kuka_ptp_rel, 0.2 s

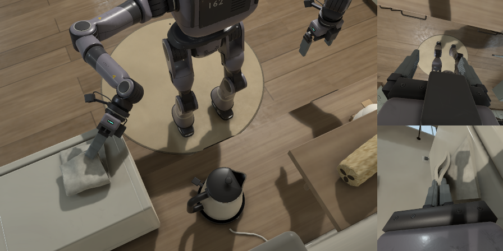R joints 125 71 -117 88 33 -78 -37, 530 -637 1216, 48 -81 -34, -53 5 -84, 7. L joints 122 34 -101 87 -64 98 -127, 458 184 1166, 0 0 -100, 0 -100 0, 94. Torso joints 414. Camera 979 -523 2121, -41 17 -90, 42 91 -2

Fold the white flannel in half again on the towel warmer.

R: PTP_REL {A1 -0.35, A2 1.52, A3 0.66, A4 2.53, A5 -0.77, A6 -1.74, A7 4.70}
R: GRIP(5.2)
L: PTP_REL {A1 0.03, A2 -0.01, A3 0.01, A4 0.04, A5 0.01, A6 0.01, A7 0.05}
